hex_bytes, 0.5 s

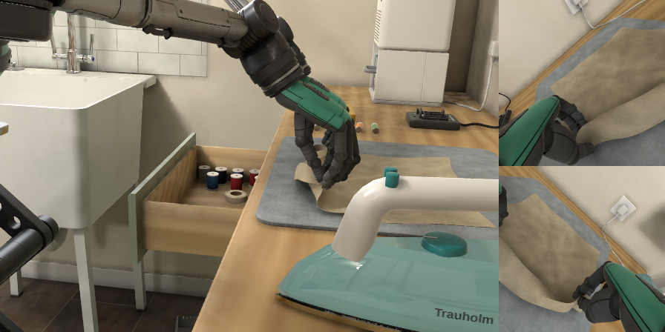R 106 244 730, 1 100 0, 100 -1 -6, 0, tips 11 49 121, 23 55 127, 5 62 124, -13 55 123, -28 54 109. L 141 276 949, 0 100 0, -99 0 15, 20, tips 14 -27 126, 21 -66 125, 4 -57 125, -13 -47 122, -28 -49 110. Camera 471, 1 31 95, 100 -3 0

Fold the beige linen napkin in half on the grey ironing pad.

7FF802800800800801FFF8008008008008008008008008008008008008008008008028007F6800800801FFF7FF7C0800800800800800800800800800800800800800
